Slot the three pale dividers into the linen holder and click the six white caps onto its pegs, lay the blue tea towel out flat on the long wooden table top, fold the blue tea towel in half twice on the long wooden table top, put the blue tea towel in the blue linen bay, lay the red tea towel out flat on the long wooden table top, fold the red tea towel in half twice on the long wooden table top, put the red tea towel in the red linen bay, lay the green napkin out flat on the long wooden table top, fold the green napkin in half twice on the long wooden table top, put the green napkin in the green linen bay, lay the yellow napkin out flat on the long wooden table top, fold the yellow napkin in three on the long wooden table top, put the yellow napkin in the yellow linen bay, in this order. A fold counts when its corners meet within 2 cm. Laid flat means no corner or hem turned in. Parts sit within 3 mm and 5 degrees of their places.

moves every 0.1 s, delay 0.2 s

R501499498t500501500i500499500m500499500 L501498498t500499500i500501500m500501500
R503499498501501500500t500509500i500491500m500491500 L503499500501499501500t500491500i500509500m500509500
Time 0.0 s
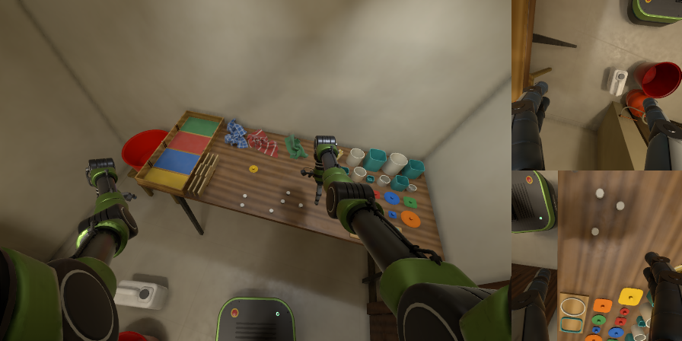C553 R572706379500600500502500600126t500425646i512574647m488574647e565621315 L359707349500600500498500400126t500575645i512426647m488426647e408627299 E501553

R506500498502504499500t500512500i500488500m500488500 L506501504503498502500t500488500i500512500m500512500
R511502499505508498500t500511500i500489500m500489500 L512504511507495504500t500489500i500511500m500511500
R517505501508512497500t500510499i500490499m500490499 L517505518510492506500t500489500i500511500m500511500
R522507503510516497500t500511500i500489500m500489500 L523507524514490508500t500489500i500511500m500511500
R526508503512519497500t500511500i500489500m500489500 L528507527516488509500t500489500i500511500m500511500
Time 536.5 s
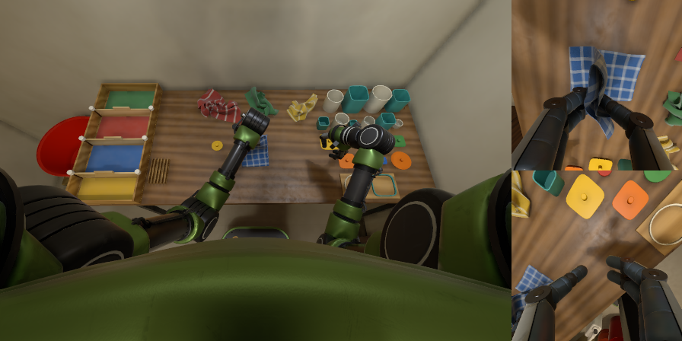C569 R567681342500599514570510429026t500478646i512521647m488521647e549655245 L494696359501600497495503600000t500508646i512495647m488495648e452652269 E500569

L502490454507500500500
L501495454506500500500
L500504458506500500500
L500511464504500500500
L500516481
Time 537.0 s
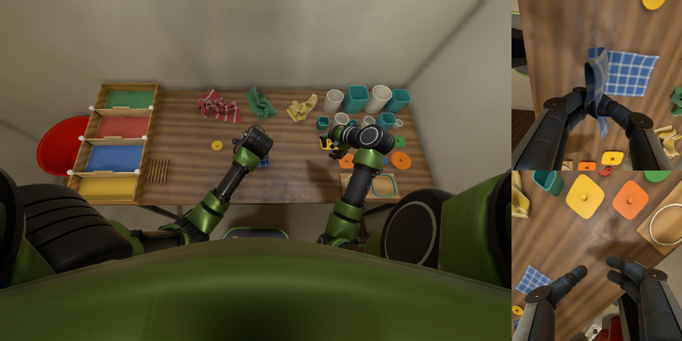C569 R567681343500599514570510429026t500478646i512521647m488521647e549655246 L495691342500600506495494600000t500508646i512495647m488495648e444654255 E500569

L500516500499500500500
L499516519496500500500
L499514533493500500500
L499514540493500499500
L498513544493500499500
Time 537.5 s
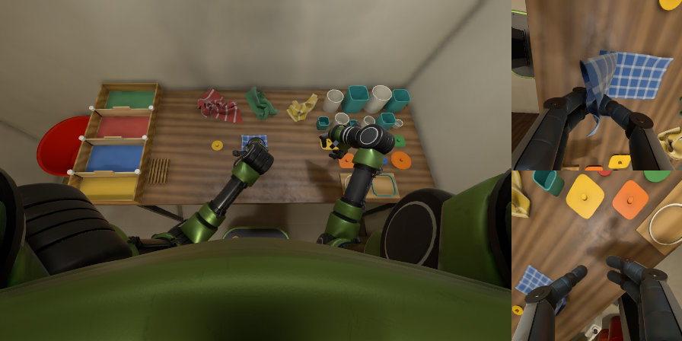C569 R567681343500599514570510429026t500478646i512521647m488521647e549655246 L495696337500600508495492600000t500508646i512495647m488495648e441655250 E500569

L498514544493500500500
L498514543493500500500
L498515540493500500500
L498517535494500500500
L498519529495500500500
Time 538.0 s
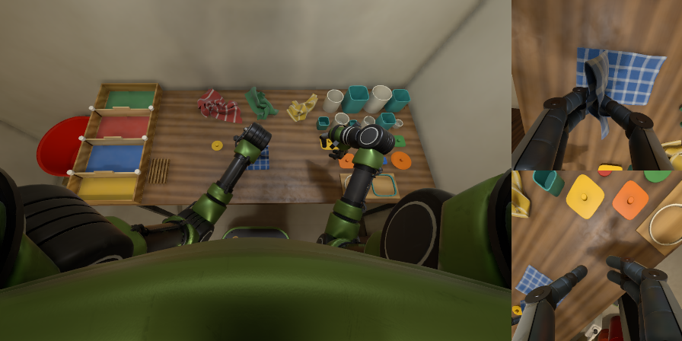C569 R567681343500599514570510429026t500478646i512521647m488521647e549655246 L495702352500600497495503600000t500508646i512495647m488495648e449653264 E500569

L498520525495500500500
L497521522496500500500
L497520520496500500500
L497520516
L498519513
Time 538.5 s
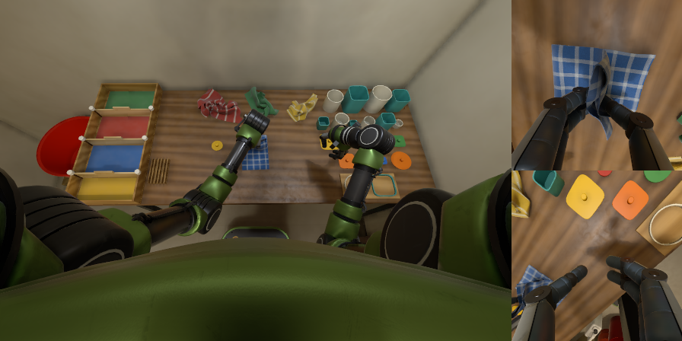C569 R567681342500599514570510429026t500478646i512521647m488521647e549655245 L494710364500599489495511599000t500508646i512495647m488495648e455649276 E500569

L499518509
L500517507500500499500
L499514505
L499511504
hold
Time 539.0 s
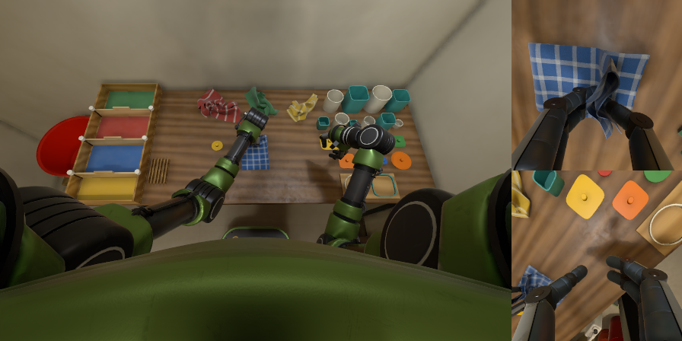C569 R567681342500599514570510429026t500478646i512521647m488521647e549655245 L494717370500599486495514599000t500508646i512495647m488495648e457646283 E500569

hold
L499502499
hold
hold
hold
hold
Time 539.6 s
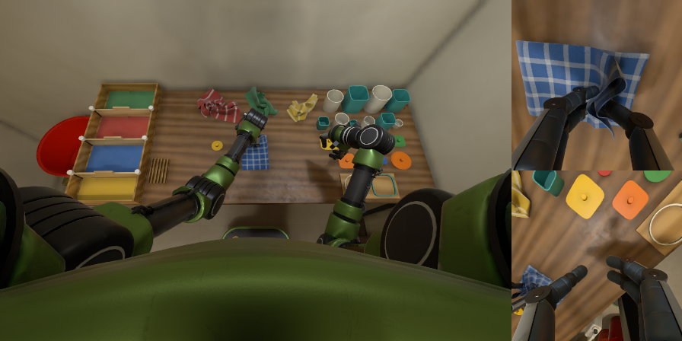C569 R567681343500599514570510429026t500478646i512521647m488521647e549655245 L494720371501599486495514599000t500508646i512494647m488495648e457645285 E500569

Lt500494497i500503498m500506497
L500501499t500504499i500494499m500495499
L499501501t500515499i500483499m500483499
L499501502t500519500i500480500m500482500
L499501504t500516500m500479500
L500500504501500500500t500508500i500492500m500488500
L500500507502500500500m500495500
L500499509503500500500
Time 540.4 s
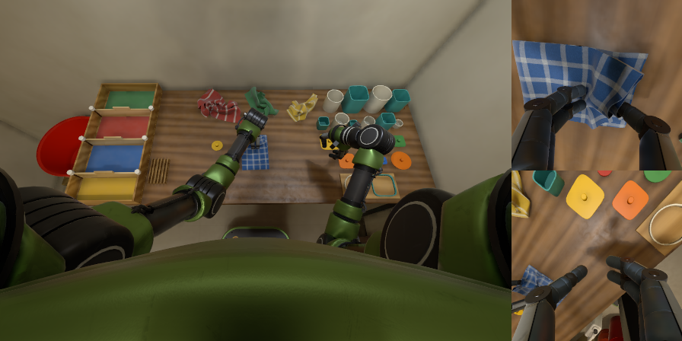C569 R567681342500599514570510429026t500478646i512521647m488521647e549655245 L493721372500599486495514599033t500526646i512476647m488476647e457645285 E500569

L499500513504500500500m500501500
L498500515505500500500
L498500516506500500500
L498499517507500500500
L498499517507500500500
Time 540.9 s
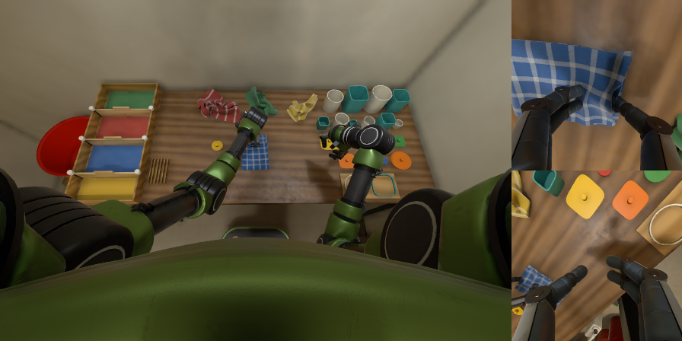C569 R567681342500599514570510429026t500478646i512521647m488521647e549655245 L493721377500600490495510599036t500527646i512474646m488473647e458644288 E500569

L498497517507500500500
L499494515506500500500
L499488512506500500500
L500480508506500500500
L500474503505500500500
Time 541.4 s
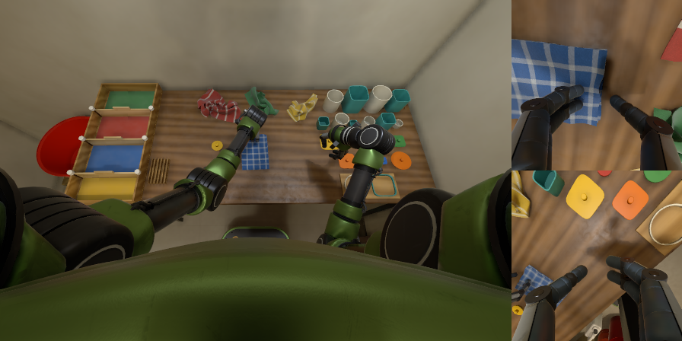C569 R567681342500599514570510429026t500478646i512521647m488521647e549655245 L493720383500600499495501600036t500527646i512474646m488473647e459642290 E500569

L500473492504500500500
L499475480503500500500
L499480465
L499484452
L500488443
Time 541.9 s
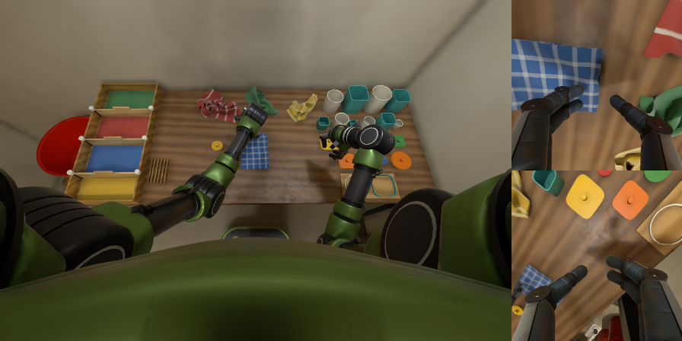C569 R567681342500599514570510429026t500478646i512521647m488521647e549655245 L493711382500600505495495600036t500527646i512474646m488473647e457645285 E500569

L501490438
L501491436
L501491437
L500491446
L500492457
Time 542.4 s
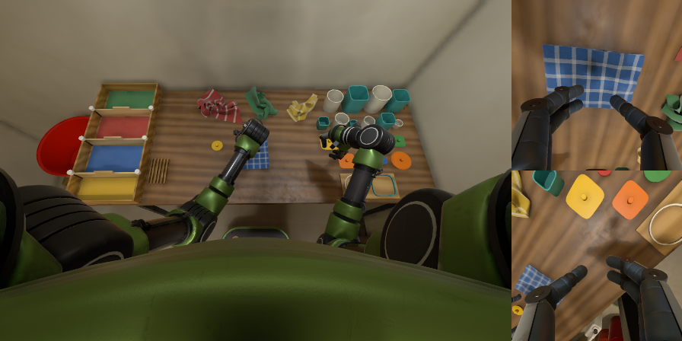C569 R567681342500599514570510429026t500478646i512521647m488521647e549655245 L494707361500600506495494600036t500527646i512474646m488474647e451652267 E500569

L499494473
L500497485
hold
hold
hold
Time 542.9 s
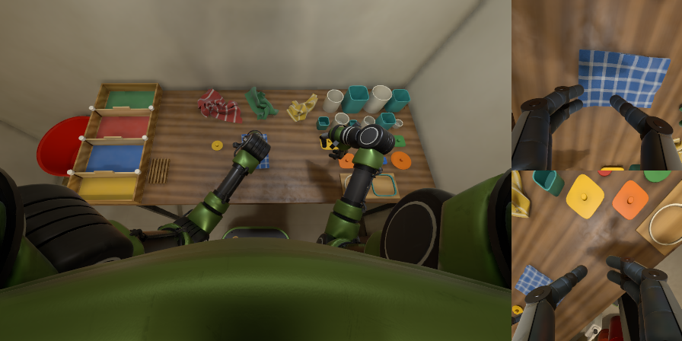C569 R567681343500599514570510429026t500478646i512521647m488521647e549655246 L494704348500600506495494600036t500527646i512474646m488474647e445654256 E500569

hold
L499503497
L500508495
L499517492
L499523490
L499528488
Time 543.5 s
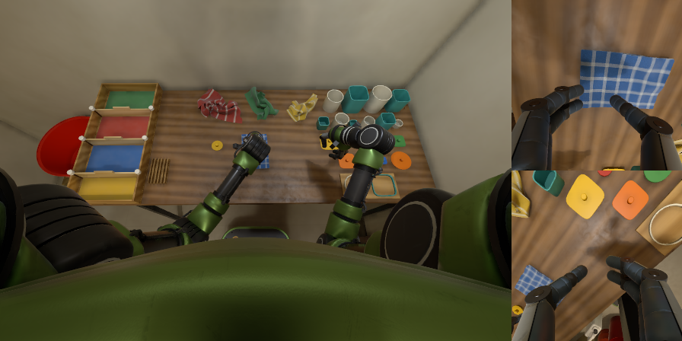C569 R567681343500599514570510429026t500478646i512521647m488521647e549655246 L494706347500600505495495600036t500527646i512474646m488474647e445654256 E500569

L499529487
L500528488
L500525490
L500520493
L500516496
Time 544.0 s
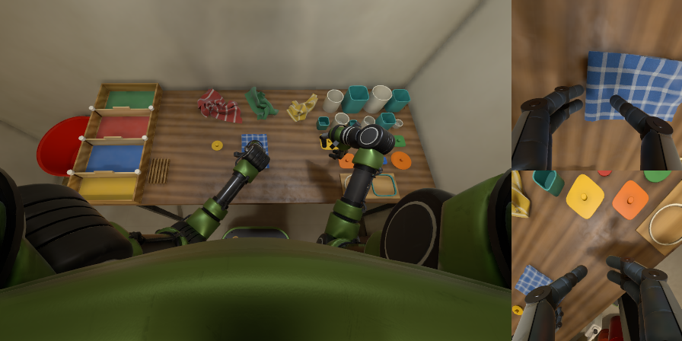C569 R567681343500599514570510429026t500478646i512521647m488521647e549655246 L494716343500600505495495600036t500527646i512474646m488474647e443654253 E500569

L499512498
L499508499
L500505499
L500502499
hold
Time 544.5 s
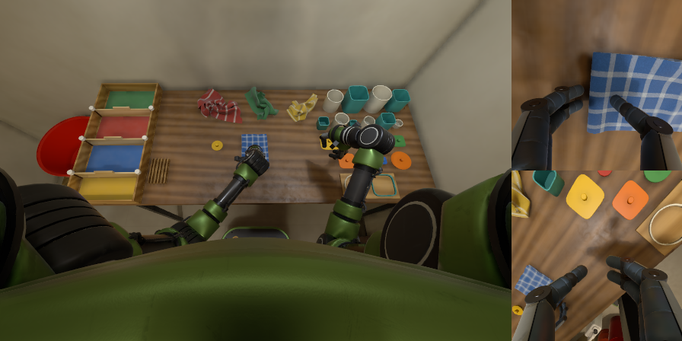C569 R567681343500599514570510429026t500478646i512521647m488521647e549655246 L494722341500600505495495600036t500527646i512474646m488474647e443655253 E500569

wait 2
L499500499
L499501499
hold
L500501499
L500501499
hold
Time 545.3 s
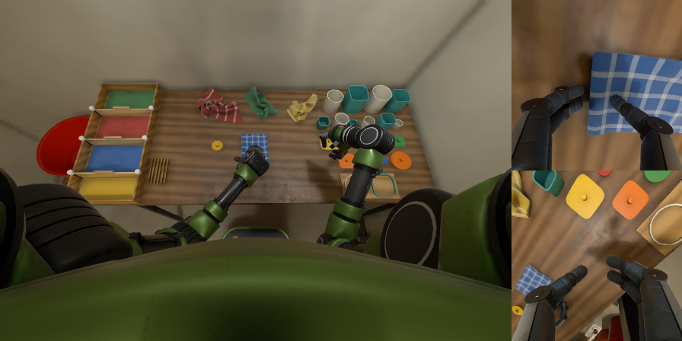C569 R567681343500599514570510429026t500478646i512521647m488521647e549655246 L494723341500600505495495600036t500527646i512474646m488474647e443655253 E500569

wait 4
L500501499
hold
hold
hold
L500501500
L500501500499500500500t500500499
hold
hold
Lm500501500
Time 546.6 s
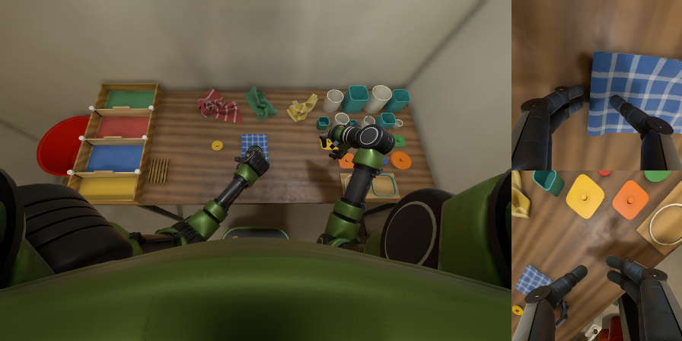C569 R567681343500599514570510429026t500478646i512521647m488521647e549655246 L494723342500600505495495600036t500527645i512474646m488474647e443654253 E500569

hold
Lt500500501
hold
Lt500498501i500504500m500504500
L499501501t500496500i500505500m500505500
L499501503t500495500m500505500
L499501504501500500500t500495500i500505500m500505500
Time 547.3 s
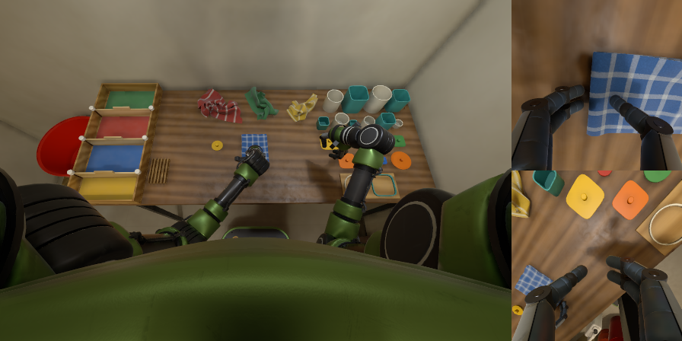C569 R567681343500599514570510429026t500478646i512521647m488521647e549655246 L494723342500600505495496600033t500526645i512476646m488476647e444654254 E500569

L499501503t500495500i500505500m500505500
L499501503502500500500t500496500m500505500
L499500503502500500500t500496500i500505500m500505500
L499500503502500500500t500496500i500505500m500505500
L499500503503500500500t500496500i500505500m500505500
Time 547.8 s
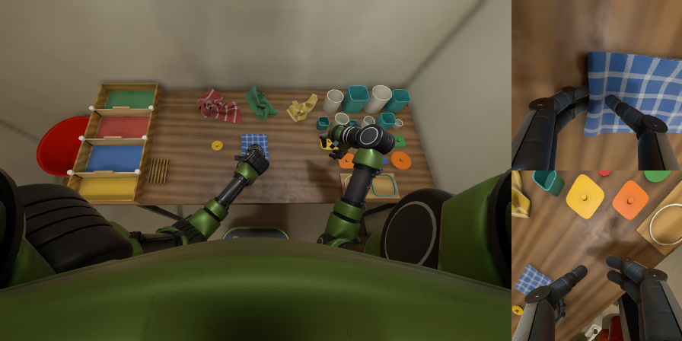C569 R567681343500599514570510429026t500478646i512521647m488521647e549655246 L494723343500600506495494600020t500520645i512483646m488483647e444654254 E500569

L499500503503500500500t500496500i500505500m500505500
L499500503504500500500t500496500i500505500m500505500
L499501502t500496501i500505500m500505500
L499501502503500500500t500496501i500506500m500506500
Lt500495500i500506500m500506500
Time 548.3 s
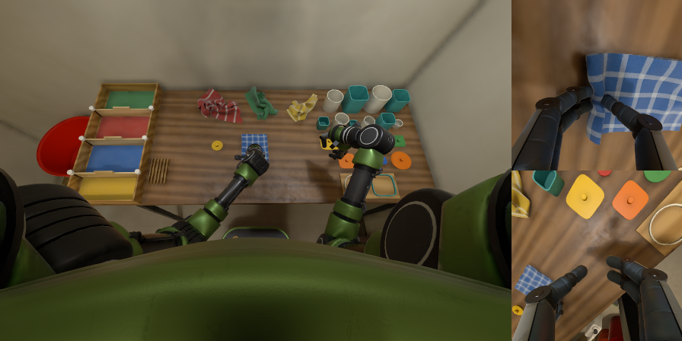C569 R567681343500599514570510429026t500478646i512521647m488521647e549655246 L494723345500599510495490599009t500514645i512488647m488489647e444654254 E500569

Lt500493499i500507499m500507499
Lt500498499i500508499m500508499
Lt500497499i500504499m500504499
Lt500493497i500507497m500506497
Lt500490496i500507496m500507496
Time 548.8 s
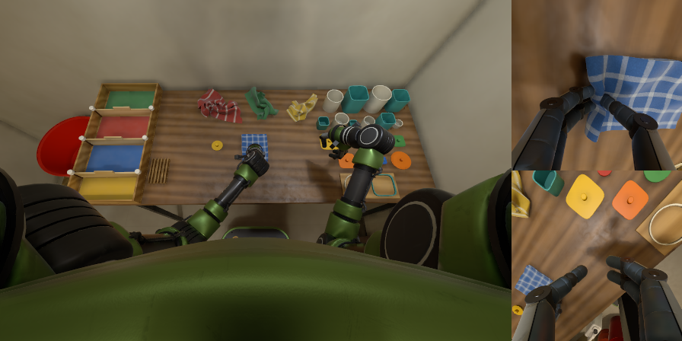C569 R567681343500599514570510429026t500478646i512521647m488521647e549655246 L494723346500599512495488599004t500513647i512491648m488493648e443654254 E500569

hold
Li500507497
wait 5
L499499500
L499496501
L499490503t500493498
L499484505499500500500
L499479506m500506498
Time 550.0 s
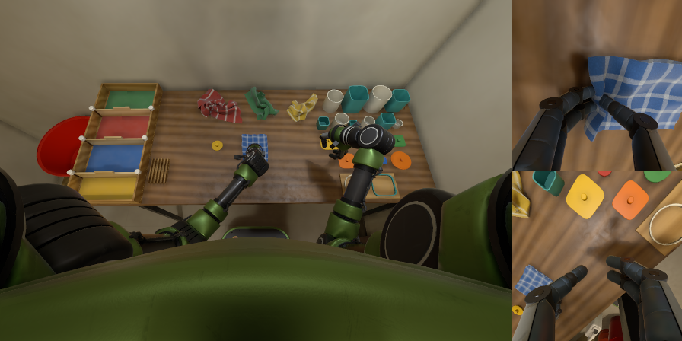C569 R567681343500599514570510429026t500478646i512521647m488521647e549655246 L494723346500599512495488599000t500510645i512491647m488494647e443654253 E500569

L499477506498500500500
L499477505
L499478505498500500500
L500482504
L500487503
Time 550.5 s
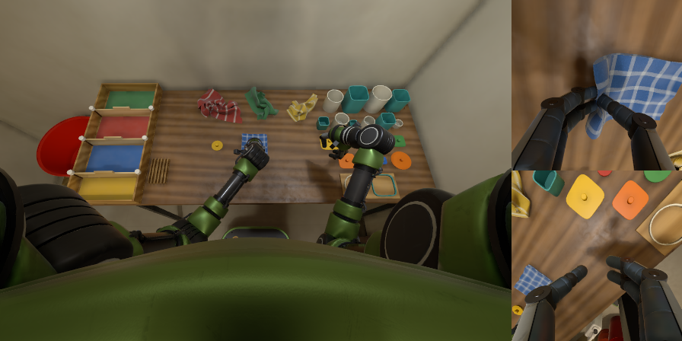C569 R567681343500599514570510429026t500478646i512521647m488521647e549655246 L493715348500599510495490599000t500509645i512494646m488495647e444654255 E500569

L500492501
hold
hold
hold
hold
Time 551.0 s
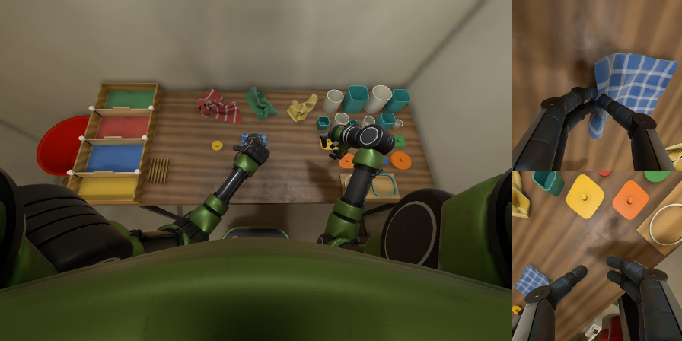C569 R567681343500599514570510429026t500478646i512521647m488521647e549655246 L493711349500600509495491599000t500509645i512494646m488495647e445654256 E500569

L500495500
L500490502499500500500
L500481505
L500474507498500500500
L499467509498500500500
L498462508498499500500
L497460506498498500500
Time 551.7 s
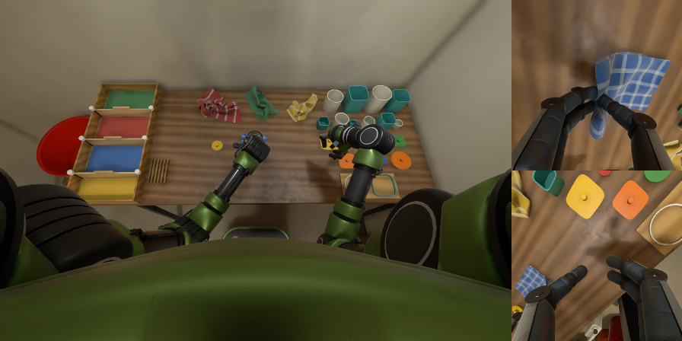C569 R567681343500599514570510429026t500478646i512521647m488521647e549655246 L494707350500600508495492600000t500509645i512494646m488495647e446654257 E500569

L496460503498496500500
L494460499498494500500
L493460496498492500500
L490461493498491499500
L488463490498490499500
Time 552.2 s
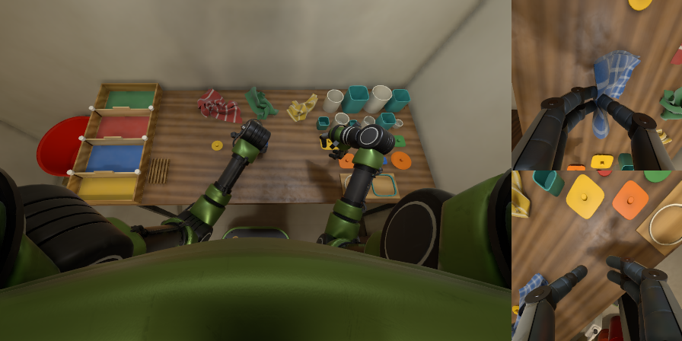C569 R567681343500599514570510429026t500478646i512521647m488521647e549655246 L493692353500600506492494600000t500509645i512494646m488495647e448653261 E500569

L483467487499488499500
L480471483499487500500
L476476481498486500500
L474478479498486500500
L472480479498485500500
